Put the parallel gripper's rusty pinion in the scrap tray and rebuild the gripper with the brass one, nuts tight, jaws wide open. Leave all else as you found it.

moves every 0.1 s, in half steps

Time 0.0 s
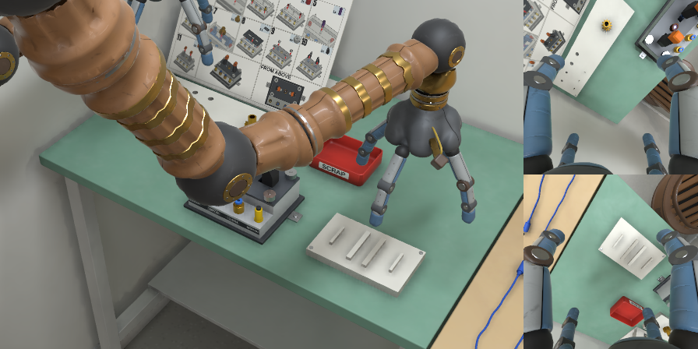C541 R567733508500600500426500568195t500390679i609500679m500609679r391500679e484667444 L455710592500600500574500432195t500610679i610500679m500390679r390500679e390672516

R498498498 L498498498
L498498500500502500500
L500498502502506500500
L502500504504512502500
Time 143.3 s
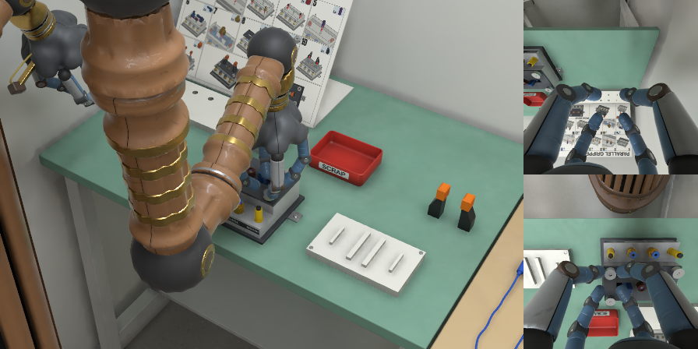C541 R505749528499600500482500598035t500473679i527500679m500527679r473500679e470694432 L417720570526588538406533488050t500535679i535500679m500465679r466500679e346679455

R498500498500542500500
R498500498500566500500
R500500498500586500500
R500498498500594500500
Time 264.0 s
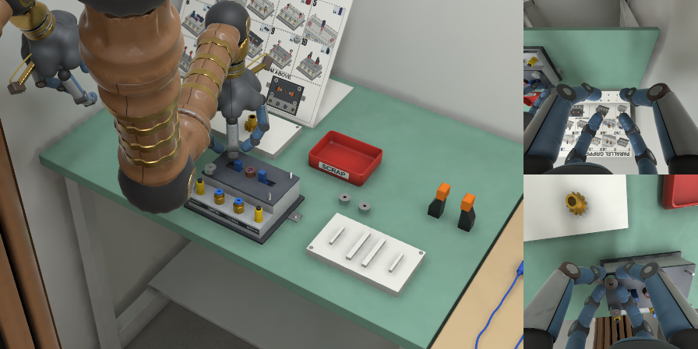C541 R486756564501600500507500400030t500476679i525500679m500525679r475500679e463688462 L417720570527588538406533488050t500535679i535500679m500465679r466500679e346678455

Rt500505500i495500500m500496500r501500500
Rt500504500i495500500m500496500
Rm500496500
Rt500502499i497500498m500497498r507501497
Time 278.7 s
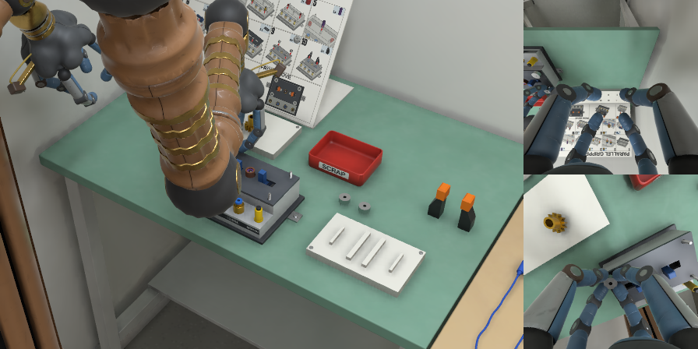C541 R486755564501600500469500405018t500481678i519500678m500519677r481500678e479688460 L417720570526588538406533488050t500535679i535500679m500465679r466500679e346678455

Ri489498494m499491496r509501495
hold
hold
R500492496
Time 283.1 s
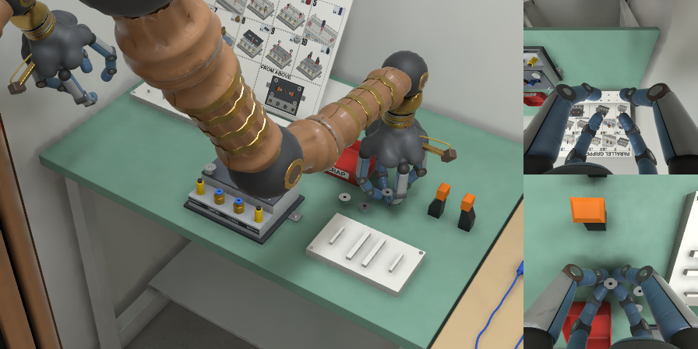C541 R564770544500600500402500481019t500481678i518500678m500519678r481500678e501682463 L417720569526588538406533488050t500535679i535500679m500465679r466500679e345678455

R498502500
R500502498
R500504498
hold
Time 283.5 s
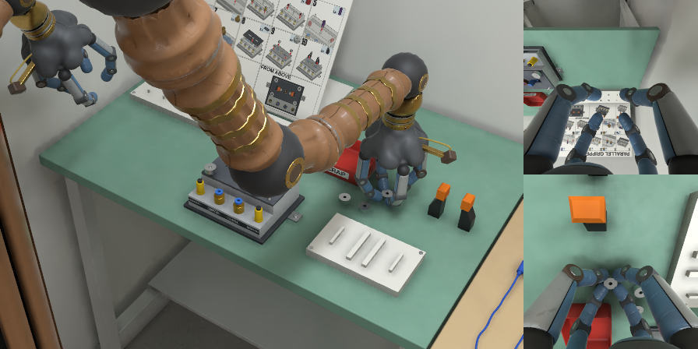C541 R564771544500600499402500481019t500481678i518500678m500519678r481500678e501681463 L417720569526588538406533488050t500535679i535500679m500465679r466500679e345678455

R498502498
R498498498r510501495
hold
hold
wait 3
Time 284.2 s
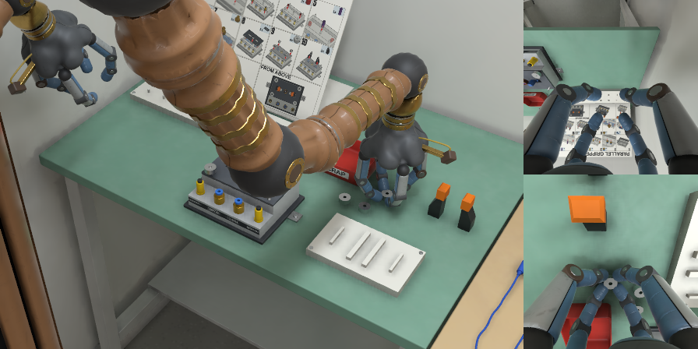C541 R564771544500600500402500481019t500481678i518500678m500519678r481500678e501681463 L417720570526588538406533488050t500535679i535500679m500465679r466500679e345678455

Rt500504498i494499497m499495497r506501497
Rt500501500i499500500m500499500r501500500
Rt500499500i501500500m500501500r499500500
Rt500498500i501500500m500501500r499500500
Rt500498499i502500499m500502499r498500499
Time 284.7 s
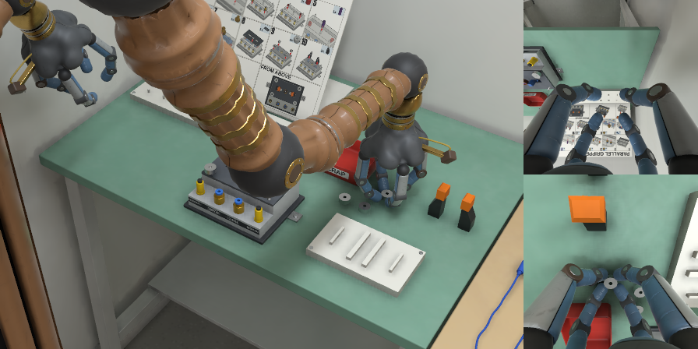C541 R564771544500600500402500481022t500479678i520500678m500521678r479499678e501681463 L417720569526588538406533488050t500535679i535500679m500465679r466500679e345678455

Rt500498500i503500500m500502500r497500500
Rt500497500i504500500m500503500r496500500
Ri504500500m500503500r497500500
Rt500498500i503500500m500503500r498500500
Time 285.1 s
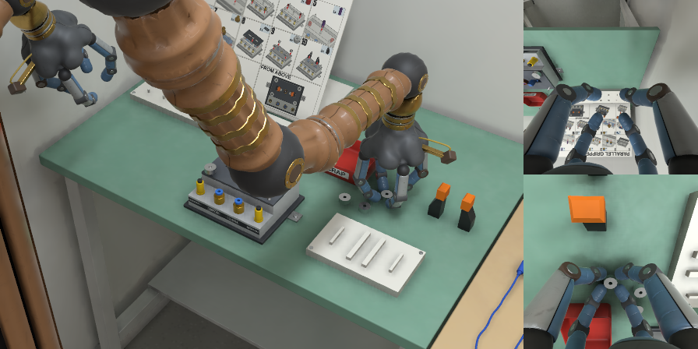C541 R564771544500600500402500481027t500476678i523500678m500523678r476499678e501681463 L417720569526588538406533488050t500535679i535500679m500465679r466500679e345678455

Rt500498501i503500501m500503501r498500501
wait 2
Rt500499500
R498496498t500499500r499501500
R498490498
R498482498
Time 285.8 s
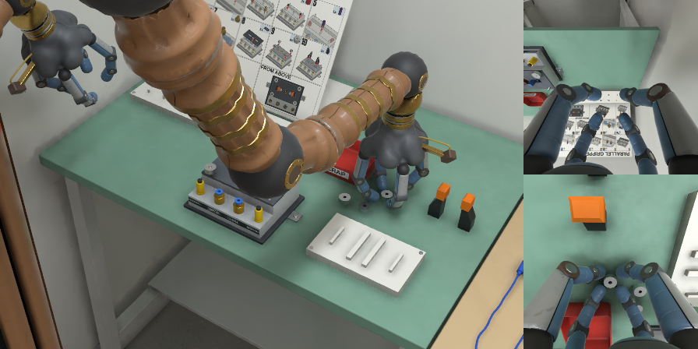C541 R564770544500600500402500481033t500474679i526500679m500526679r474500679e501682463 L417720570526588538406533488050t500535679i535500679m500465679r466500679e345678455

R498472498
R498464498
R498466500
R500482500
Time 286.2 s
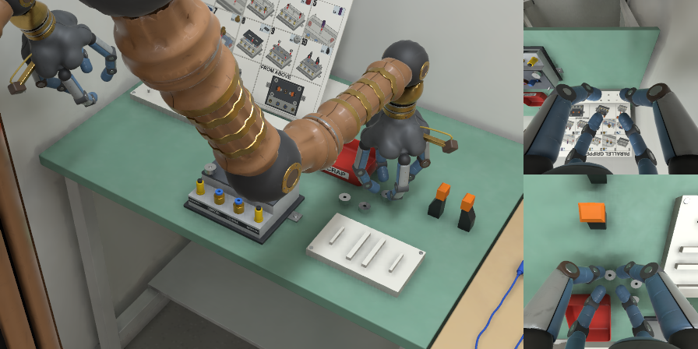C541 R564765544500600500402500481033t500474679i526500679m500526679r473500679e500682462 L417720569526588538406533488050t500535679i535500679m500465679r466500679e345678455

hold
hold
hold
R498492498500504500500
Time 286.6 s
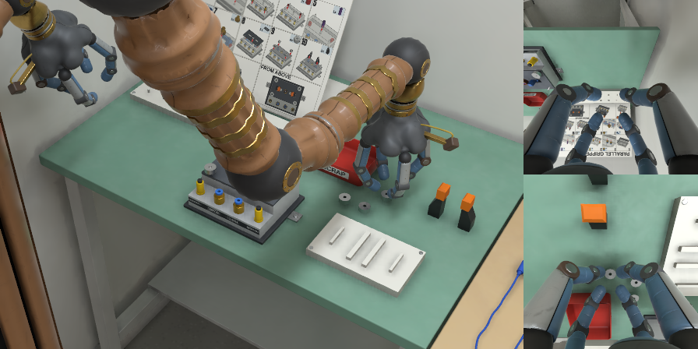C541 R564764544500600500402500481033t500474679i526500679m500526679r473500679e500682462 L417720570526588538406533488050t500535679i535500679m500465679r466500679e345678455

R500486500500510500500
R500480500500516500500
R500474500500522500500
R500468498500528500500
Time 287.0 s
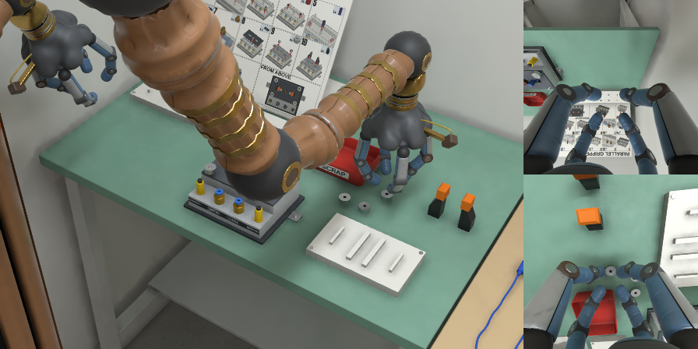C541 R564760544500600500400500490033t500474679i526500679m500526679r473500679e500682462 L417720569526588538406533488050t500535679i535500679m500465679r466500679e345678455

R500462496500532500500
R498462496500534500500
R496464500500534500500
R484470501500532500500
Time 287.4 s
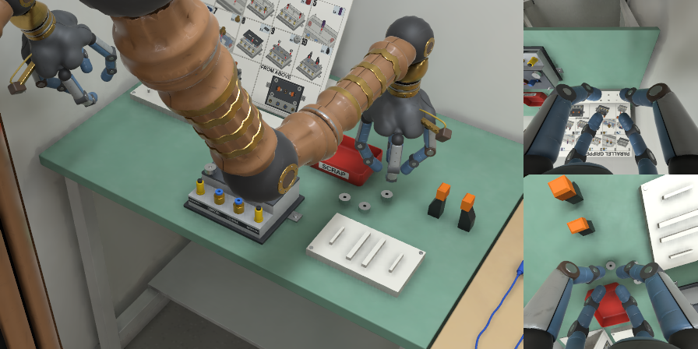C541 R564752544500600500402500518033t500474679i526500679m500526679r473500679e499683462 L417720569526588538406533488050t500535679i535500679m500465679r466500679e345678455

R470476501500532502500
R446486501500532502500
R425492503498530500500
R415498504498530500500
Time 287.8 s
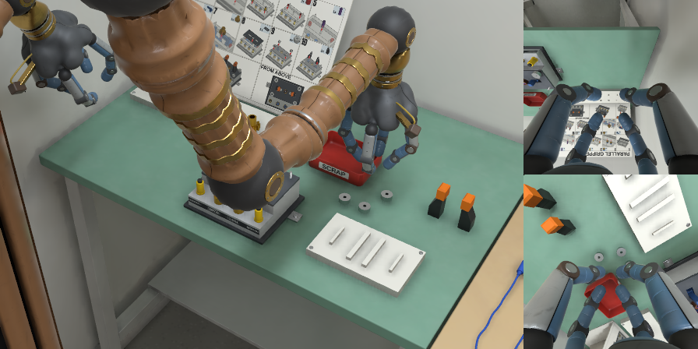C541 R553748545500600500409500542033t500473679i526500679m500526679r473500679e493685460 L417720570526588538406533488050t500535679i535500679m500465679r466500679e345678455

R411500504500530500500
R411502502500530502500
R415500502500530502500
R415500502500530502500
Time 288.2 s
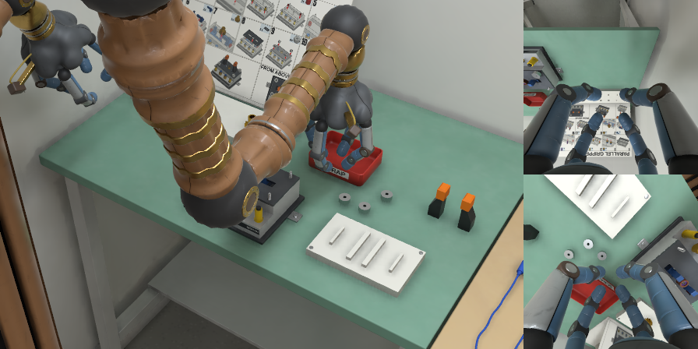C541 R534748546500600500421500562033t500473679i526500679m500526679r473500679e484689455 L417720570526588538406533488050t500535679i535500679m500465679r466500679e345678455

R413500502500528502500
R413498502500528500500
R413498502500530500500
R413500502500530502500
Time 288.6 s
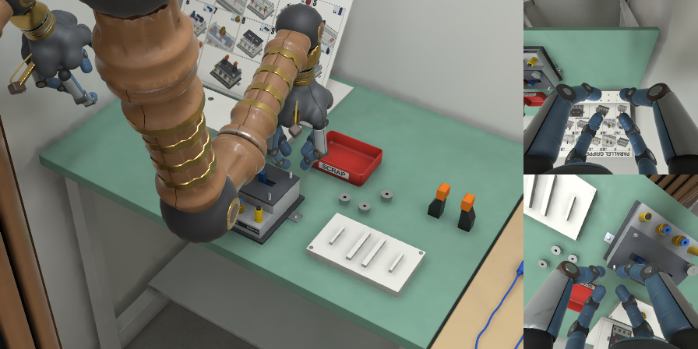C541 R515748546501600500438500578033t500473679i526500679m500526679r473500679e478691450 L417720570526588538406533488050t500535679i535500679m500465679r466500679e346678455

R411500502500530502500
R412498500500530502500
R414500498500530502500
R415500502500530502500
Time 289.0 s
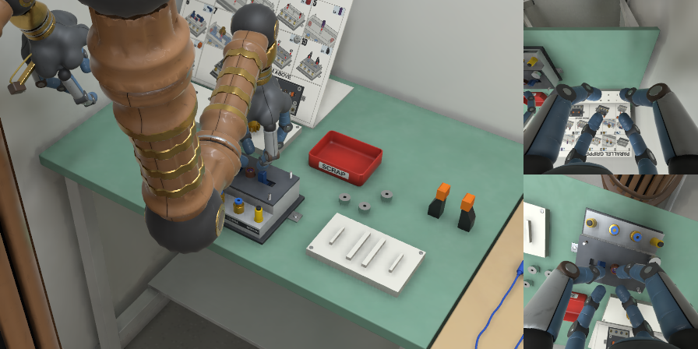C541 R496748547500600500458500591033t500473679i526500679m500526679r473500679e473692446 L417720570526588538406533488050t500535679i535500679m500465679r466500679e346678455

R417500504500530502500
R423498503500526500500
R434498500500522500500
R454502500502516502500
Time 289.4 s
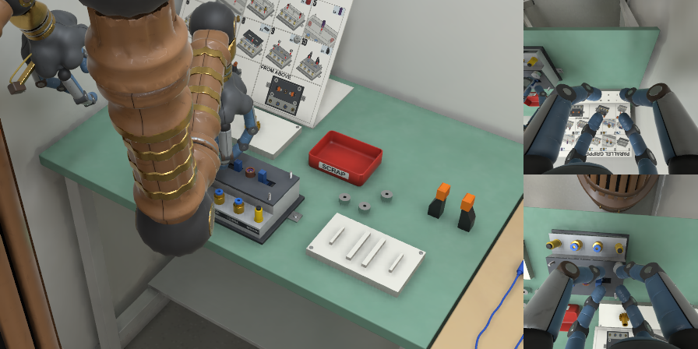C541 R479748548501600500477501597033t500473679i526500679m500526679r473500679e470692446 L417720570526588538406533488050t500535679i535500679m500465679r466500679e346679455

R474508498502508502500
R490506497
hold
R500498498500500500500
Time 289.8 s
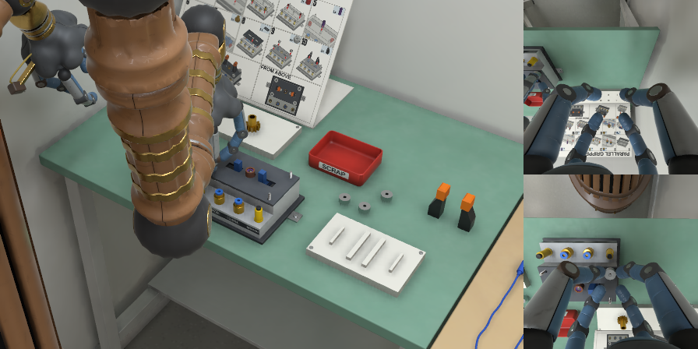C541 R476750548500600500481500598033t500473679i526500679m500526679r473500679e469693445 L417720570526588538406533488050t500535679i535500679m500465679r466500679e346679455

hold
R500498498500504500500
R500500498500522500500
R500500498500544500500
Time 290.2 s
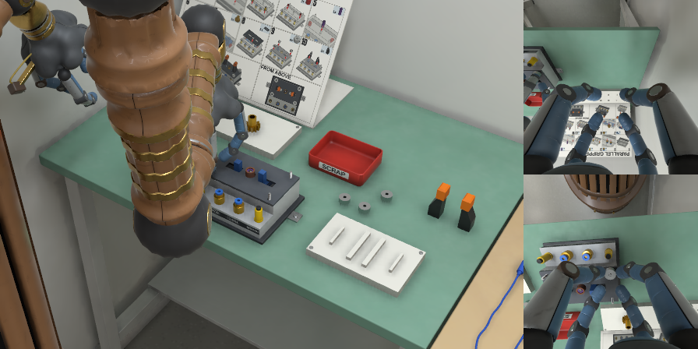C541 R476750548500600500488500599033t500473679i526500679m500526679r473500679e469692445 L417720570526588538406533488050t500535679i535500679m500465679r466500679e346679455

R500500496502568500500
R500500496502586500500
R500500496500594500500
R500498498500594502500
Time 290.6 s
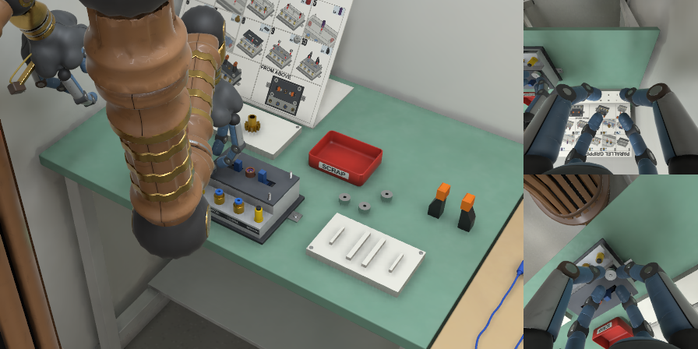C541 R476750548500600500555500583033t500473679i526500679m500526679r473500679e469693445 L417720570526588538406533488050t500535679i535500679m500465679r466500679e346679455

R500498498502594500500
R500498498502594500500
R500498498500594500500
R500500496500594500500
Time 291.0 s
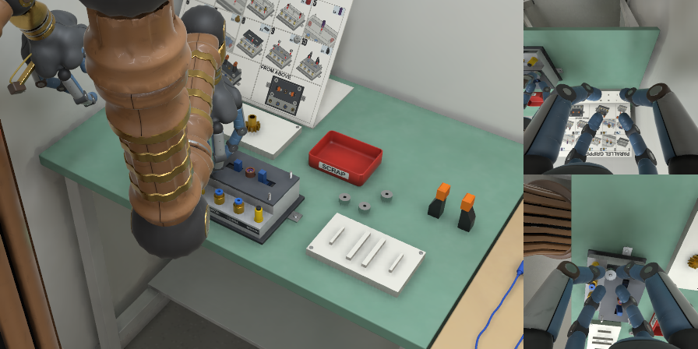C541 R476750548500600500597500526033t500473679i526500679m500526679r473500679e469693445 L417720570526588538406533488050t500535679i535500679m500465679r466500679e346679455

R500500496502594500500
R500500498502594500500
R500498498500594500500
R498500498500594500500
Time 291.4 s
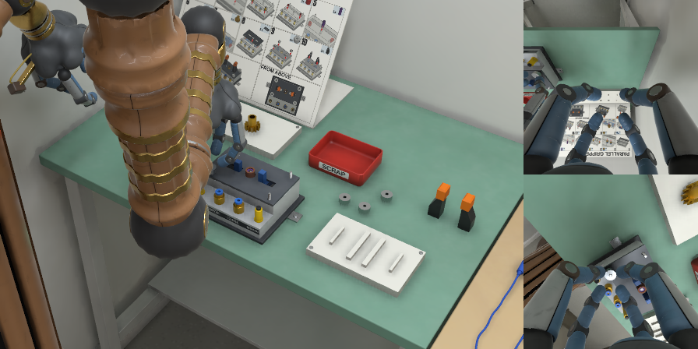C541 R476750548501600500593500464033t500473679i526500679m500526679r473500679e468693445 L417720570526588538406533488050t500535679i535500679m500465679r466500679e346679455

R498500498502594500500
R500500496502594500500
R500500496500594500500
R500500498500584500500
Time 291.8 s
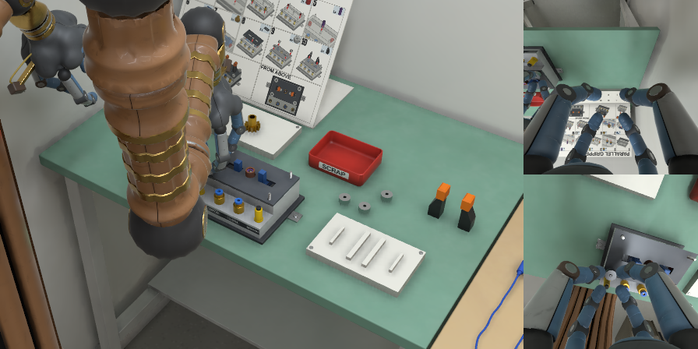C541 R476750548501600500546500411033t500473679i526500679m500526679r473500679e468693445 L417720570526588538406533488050t500535679i535500679m500465679r466500679e346679455

R500498498500566500500
R500504498500540500500
R500514498500516500500
R500518498
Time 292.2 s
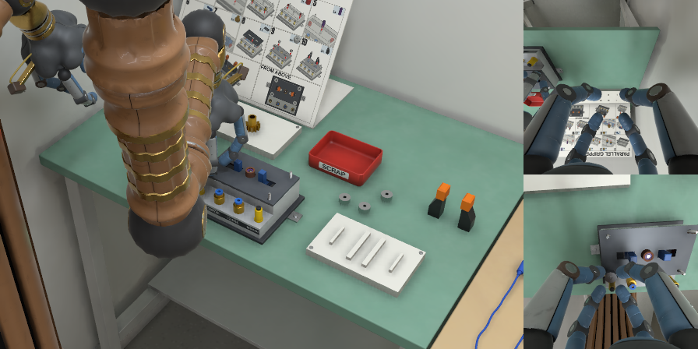C541 R476753548501600500513500401033t500473679i526500679m500526679r473500679e468693445 L417720570526588538406533488050t500535679i535500679m500465679r466500679e346679455

R500516498
R500516498
R498514496
R498508496
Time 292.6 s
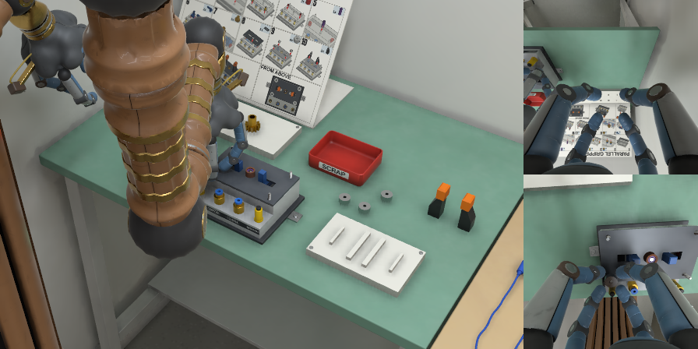C541 R476756548501600500514500401033t500473679i526500679m500526679r473500679e468693445 L417720570526588538406533488050t500535679i535500679m500465679r466500679e346679455

hold
Ri502500500
hold
Ri501500500
Rt500504500i498500501m500496500r504500500
hold
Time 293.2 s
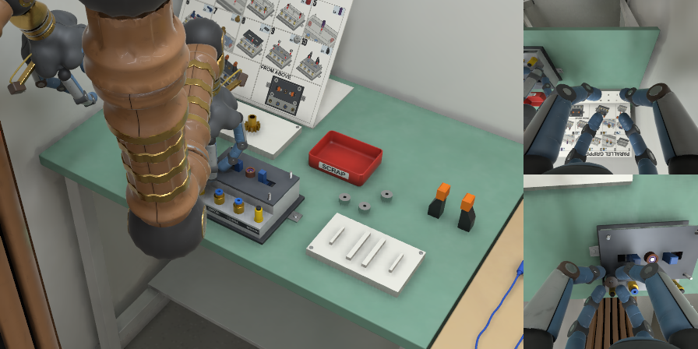C541 R476756548501600500514500401033t500474679i525501678m500526679r473500679e468693444 L417720570526588538406533488050t500535679i535500679m500465679r466500679e346679455

Rt500504500i497499501m500495500r505500500
Rt500504500i496500500m500495500r505500500
R500500498t500504500i495500500m500495500r505500500
Rt500501500i498500499m500498499r502500499
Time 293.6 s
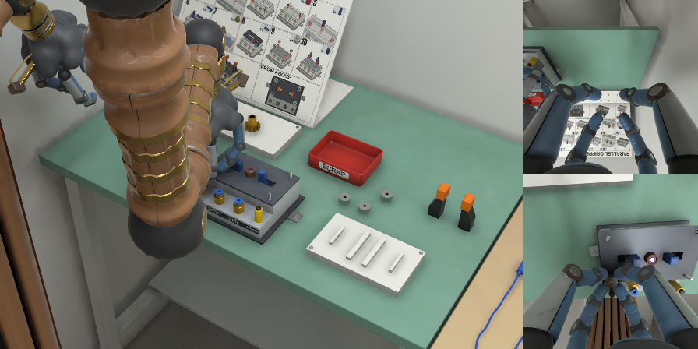C541 R476756548501600500514500401021t500480679i520500679m500520679r480500679e468693444 L417720570526588538406533488050t500535679i535500679m500465679r466500679e346679455

Rt500505497i491500495m500491495r508500495
Rt500510494i484500491m500484491r515500491
Rt500513493i480500489m500481489r519500489
Rt500511493i481500489r518499490
hold
hold
Rt500511494
Rm501482490
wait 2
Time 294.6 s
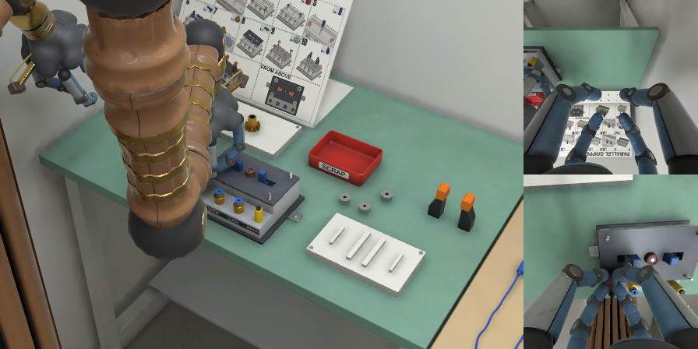C541 R476756548501600500514500401017t500481677i519499678m499518678r481501677e468693444 L417720570526588538406533488050t500535679i535500679m500465679r466500679e346679455

R500498498502486500500
R500498498502466500500
R500496498500442500500
R500496498500420500500t500507496i488501494m502489494r511500494
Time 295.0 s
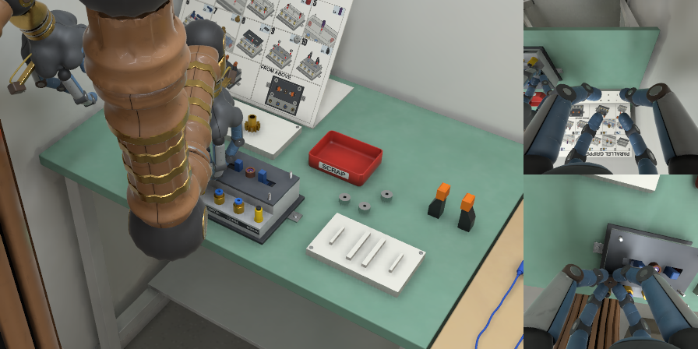C541 R476756548501600500538500408017t500481677i519500678m499518678r481500678e468693444 L417720570526588538406533488050t500535679i535500679m500465679r466500679e346679455

R500496498500410500500t500509495i485501492m502486492r514500492
R500496498500408500500t500511494i483501490m503483490r516500491
R500496498500406500500i482500490r518500490
R500496498500406500500
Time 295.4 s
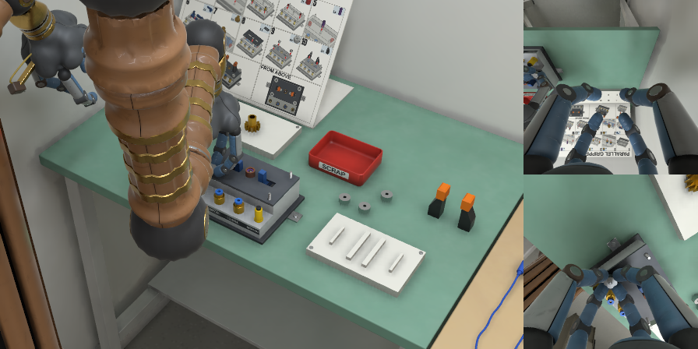C541 R476756548501600500593500463018t500481677i518500678m499518678r481500678e468693444 L417720570526588538406533488050t500535679i535500679m500465679r466500679e346679455

R500496498500408500500
R500496498500408500500
R500496498500406500500
R500496498500406500500
